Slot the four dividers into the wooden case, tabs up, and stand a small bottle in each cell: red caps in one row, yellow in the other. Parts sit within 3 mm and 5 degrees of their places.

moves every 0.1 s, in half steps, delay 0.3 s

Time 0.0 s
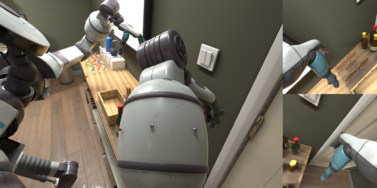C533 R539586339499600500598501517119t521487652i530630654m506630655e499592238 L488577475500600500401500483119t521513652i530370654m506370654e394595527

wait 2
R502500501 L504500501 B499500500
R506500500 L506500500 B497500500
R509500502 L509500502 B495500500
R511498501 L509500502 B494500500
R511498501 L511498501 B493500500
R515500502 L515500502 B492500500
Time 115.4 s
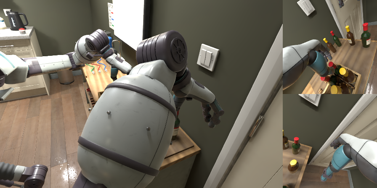C533 R538586339499600500598501517119t521487652i530630654m506630655e464589248 L480605423504600499402504518033t521469653i530415654m506415654e387606506

L609490481
L610502479500498498500
L610508477t500501500
L608510477
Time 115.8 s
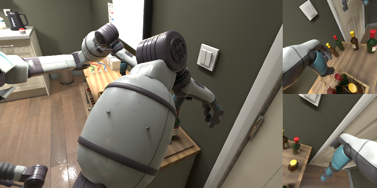C533 R538586339499600500598501517119t521487652i530630654m506630655e464589248 L494598421503600499402504518033t521469653i530415654m506415654e401603500

L604510478e557492449
L598510480501500496500e552490452
L582506483e545492456
L565508486e532496465
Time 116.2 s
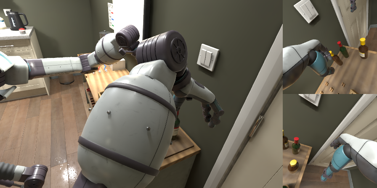C533 R539586339499600500598501517119t521487652i530630654m506630655e464589248 L520600415503600498402503517034t521469653i530415654m506415654e419602485

L545504491
L527502493
L512502497
hold
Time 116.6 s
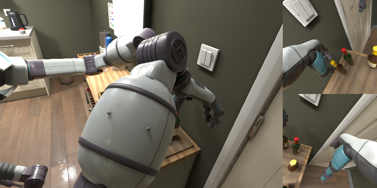C533 R539586339499600500598501517119t521487652i530630654m506630655e464589248 L535601412503600499402503517034t521469653i530415654m506415654e426601478

hold
hold
L502508500
L502520500
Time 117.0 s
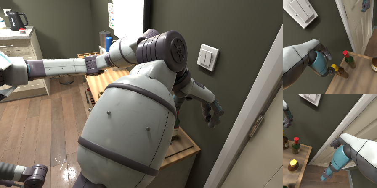C533 R538586339499600500598501517119t521487652i530630654m506630655e464589248 L539601411504600499402504517034t521470653i530415654m506415654e428600476

L504534499
L502542500t500498500i500501500m500501500
L502542500t500495500i500504500m500505500
L500534500t500495500
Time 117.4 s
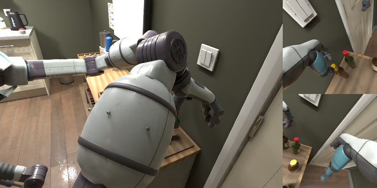C533 R538586339499600500598501517119t521487652i530630654m506630655e464589248 L539603411505600499402505517034t521470653i530415654m506415654e428602476

L500522500t500495500i500505500m500505500
L500514500t500501500i500505500m500505500
L500508500i500505500m500505500
Li500505500m500505500
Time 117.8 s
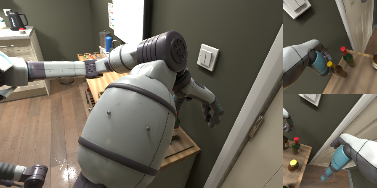C533 R539586339499600500598501517119t521487652i530630654m506630655e464589248 L539612411505600499402505517027t521466653i530418655m506419654e426606476

Li500505500m500505500
Li500505500m500505500
Li500505500m500505500
Li499500500m500505500
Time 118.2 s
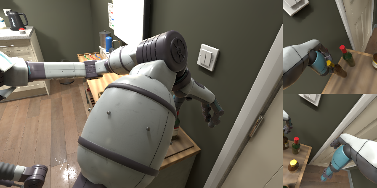C533 R539586339499600500598501517119t521487652i530630654m506630655e464589248 L539614411505600499402505517022t521467653i530424655m506425654e426607476

Lm500505500
Lt501497500i500502500m500500499
Lt501492499i500506499m500501499
Lt501488498i500508498m500502499
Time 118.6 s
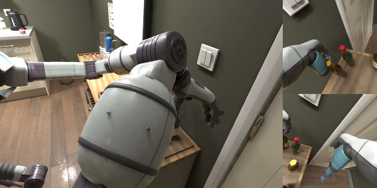C533 R538586339499600500598501517119t521487652i530630654m506630655e464589248 L539614411505600499402505517018t521468653i530428655m506431655e426607476

L500498500m500503499
L500490500t500489497i500509497m500504498
L498478500
L489468505t501489497
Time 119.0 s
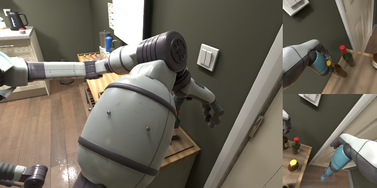C533 R539586339499600500598501517119t521487652i530630654m506630655e464589248 L539614411505600499402505517015t521465654i530428655m506431655e426607476

L477462514t501487497i499510496m501504498
L455452528t501486497i499511497e476478535
L436442541i499511496m500505498
L421438549t502485496
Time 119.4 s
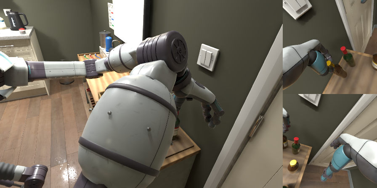C533 R539586339499600500598501517119t521487652i530630654m506630655e464589248 L537608412505600499402505517014t521465653i530429655m506432654e425605477

L416438552
L415442554
L413446557500500502500
L411452557e435478553
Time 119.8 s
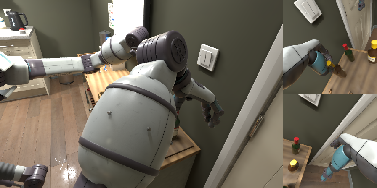C533 R539586339499600500598501517119t521487652i530630654m506630655e464589248 L522596422506600499402506517014t521465653i530429655m505432654e416601488

L410456560e433474552
L410458562
L408462562
L408464560
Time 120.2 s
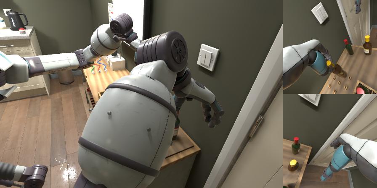C533 R539586339499600500598501517119t521487652i530630654m506630655e464589248 L506587432506600500402506517014t521465653i530429655m505432654e406598497

L405470557
L400480552
L394490545e391480542
L392500537e380474538
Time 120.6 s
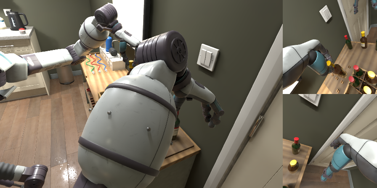C533 R539586339499600500598501517119t521487652i530630654m506630655e464589248 L487580445506600500402506517014t521465653i530429655m505432654e389595507

L394508529
L406514519
L422514511
L444514506
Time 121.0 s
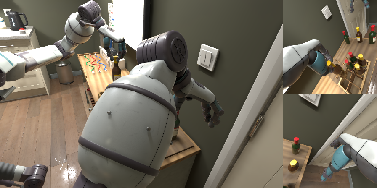C533 R539586339499600500598501517119t521487652i530630654m506630655e464589248 L462579454506600500402506517014t521465653i530429655m505432654e359590518

L462510503500500502500
L478506501
L487504499
L494500500
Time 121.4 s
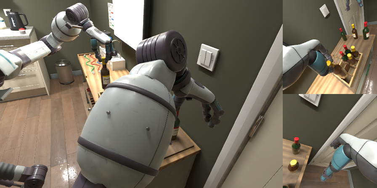C533 R538586339499600500598501517119t521487652i530630654m506630655e464589248 L450582456506600500402505517014t521465653i530429655m505432654e342585520

L498498500
hold
hold
hold
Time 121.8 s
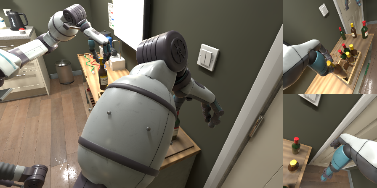C533 R539586339499600500598501517119t521487652i530630654m506630655e464589248 L447583456505600500402505517014t521465653i530429655m505432654e337583521

hold
hold
L500506500498500500500
L500516502
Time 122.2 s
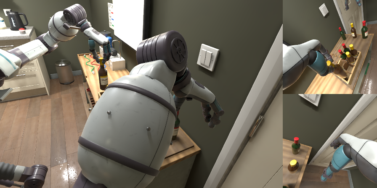C533 R539586339499600500598501517119t521487652i530630654m506630655e464589248 L447583456505600500402505517014t521465653i530429655m505432654e337583521

L499524502
L499526502
L500532500
L500538498
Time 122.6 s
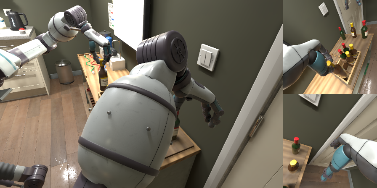C533 R539586339499600500598501517119t521487652i530630654m506630655e464589248 L447586456504600499402505517014t521465653i530429655m505432654e334582521

L500538498
L500540500
L500546502
L500552500
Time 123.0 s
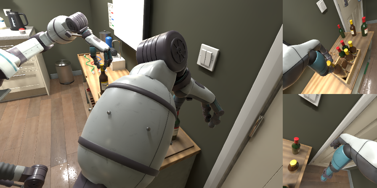C533 R539586339499600500598501517119t521487652i530630654m506630655e464589248 L447594456504600499402504517014t521465653i530429655m505432654e328579520

L500548500
L500540500
L500526500
L498516499
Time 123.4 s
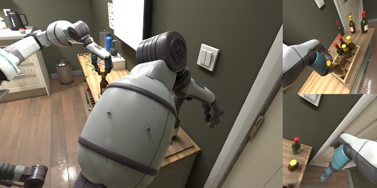C533 R539586339499600500598501517119t521487652i530630654m506630655e464589248 L447605456504600499402504517014t521465653i530429655m505432654e323576520

L498506499
hold
hold
hold
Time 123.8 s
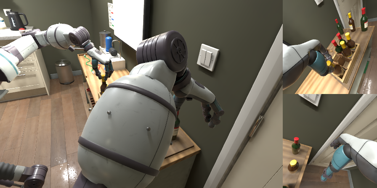C533 R539586339499600500598501517119t521487652i530630654m506630655e464589248 L447610456504600499402505517014t521465653i530429655m505432654e321575519

hold
hold
hold
hold
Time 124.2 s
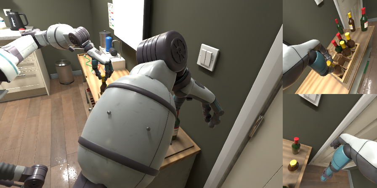C533 R539586339499600500598501517119t521487652i530630654m506630655e464589248 L447610456505600499402505517014t521465653i530429655m505432654e321575519

hold
L500500500
L500504502
L500506502
L500506500t502489497i499509497m501503499
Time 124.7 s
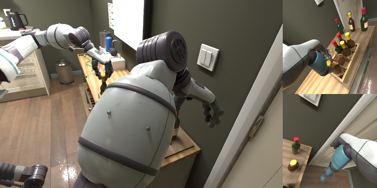C533 R539586339499600500598501517119t521487652i530630654m506630655e464589248 L447610456505600499402505517014t521465653i530429655m505432654e321575519

L500506500t501496499i500503499m500501499
L498504500t500501500i500499500m500499500
L498504500
Lt500501500i500499500m500499500
